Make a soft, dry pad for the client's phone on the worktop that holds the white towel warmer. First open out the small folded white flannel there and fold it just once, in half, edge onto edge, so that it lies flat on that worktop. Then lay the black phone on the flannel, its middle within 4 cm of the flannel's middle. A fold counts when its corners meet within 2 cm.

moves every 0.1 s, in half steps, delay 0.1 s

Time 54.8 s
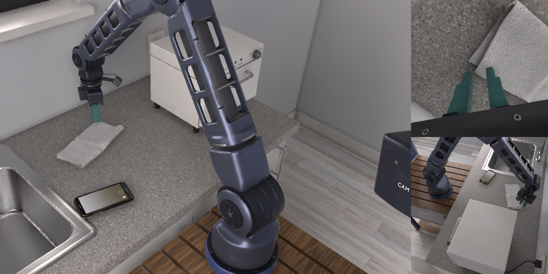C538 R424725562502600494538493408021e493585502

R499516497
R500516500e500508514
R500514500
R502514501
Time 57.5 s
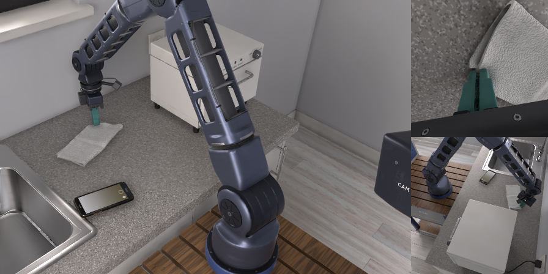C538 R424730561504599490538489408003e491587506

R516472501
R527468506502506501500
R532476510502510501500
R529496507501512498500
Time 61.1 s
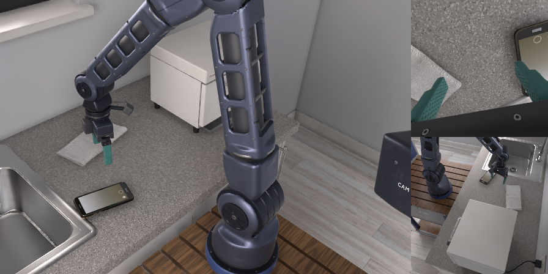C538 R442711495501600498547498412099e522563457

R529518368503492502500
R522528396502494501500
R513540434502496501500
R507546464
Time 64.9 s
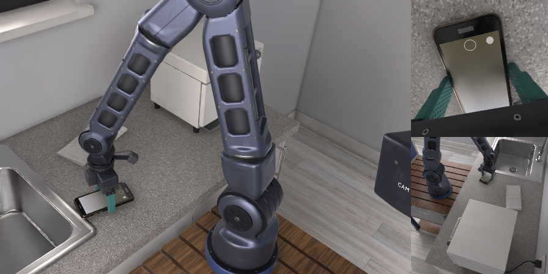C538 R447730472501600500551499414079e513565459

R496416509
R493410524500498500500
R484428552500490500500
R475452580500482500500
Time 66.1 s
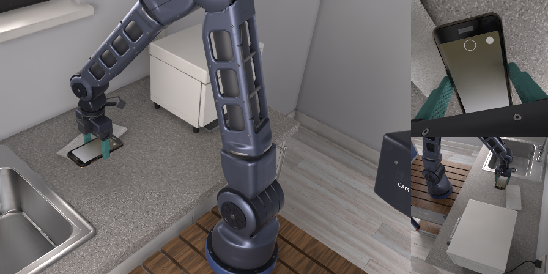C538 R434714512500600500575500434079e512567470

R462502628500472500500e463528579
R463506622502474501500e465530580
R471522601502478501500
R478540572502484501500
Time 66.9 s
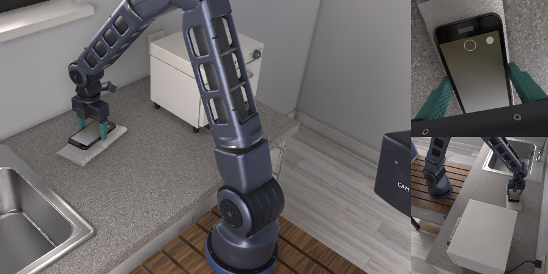C538 R427724537500600500586500449079e501576490

R500508500
hold
hold
hold
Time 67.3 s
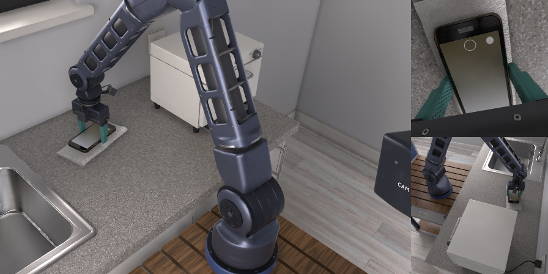C538 R427725537500600500586501449079e501576490

hold
R500502500
R500506500
R500508500
R500510500
R500510500
R500510500
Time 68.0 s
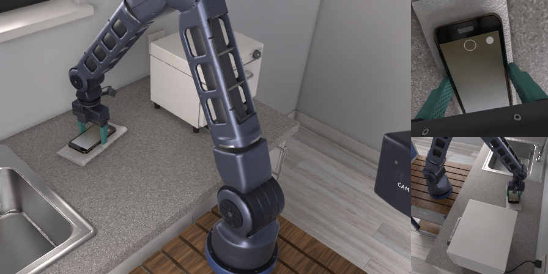C538 R427727537500600500586501449079e500577491

R500510500
R500510500
R500508500
R500498500
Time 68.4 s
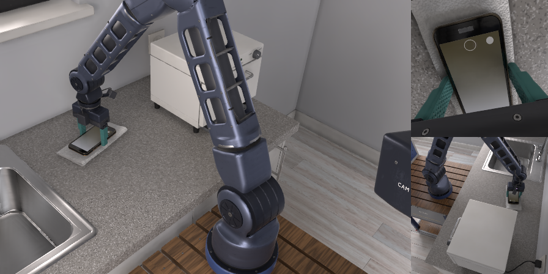C538 R427728537500600500586501449079e499577492

hold
hold
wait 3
R500500500500500500521
hold
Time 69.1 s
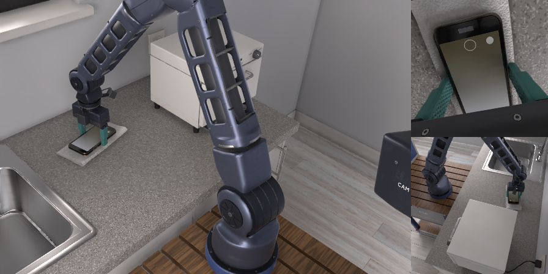C538 R427728537500600500586500449079e499577491

hold
hold
R501498498
R501476498
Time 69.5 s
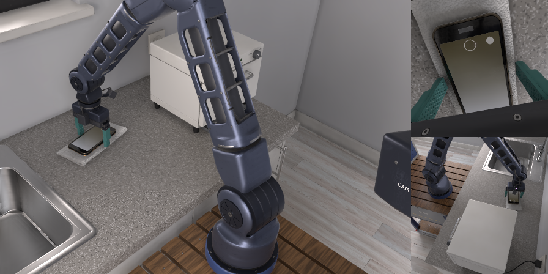C538 R427728537500600500586500449100e499577491

R501448498
R506414494
R515392486
R536392461
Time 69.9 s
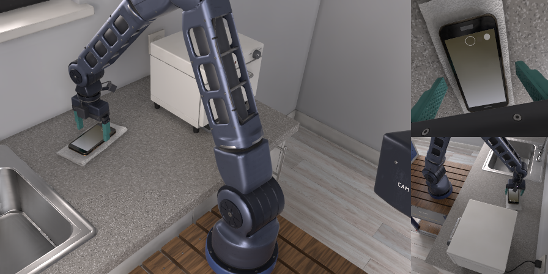C538 R427719537500600500586501449100e502575488

R560404437
R580418414
R591428405
R593434401
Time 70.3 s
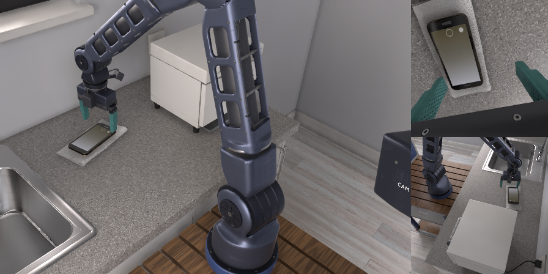C538 R438703525499600501586501449100e519565469

R592440403
R583446413
R569454426
R548468450
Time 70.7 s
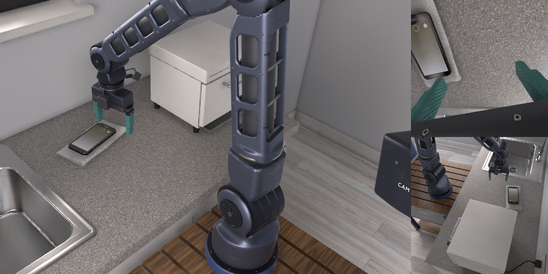C538 R452694511499600501586501449100e534561451

R527482470
hold
hold
hold
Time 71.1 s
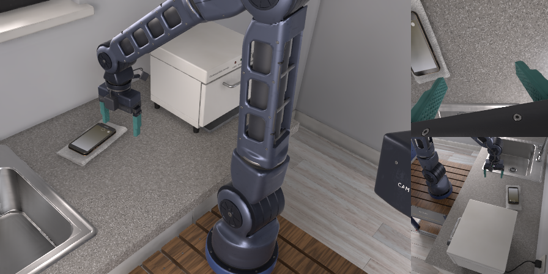C538 R455691507500600501586501449100e538561446

hold
hold
hold
hold
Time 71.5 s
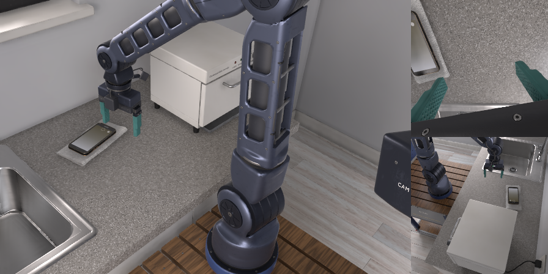C538 R455691507500600500586501449100e538561446

hold
hold
hold
hold
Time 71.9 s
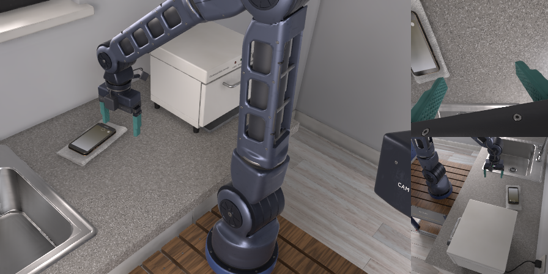C538 R455691507500600500586500449100e538561446

done
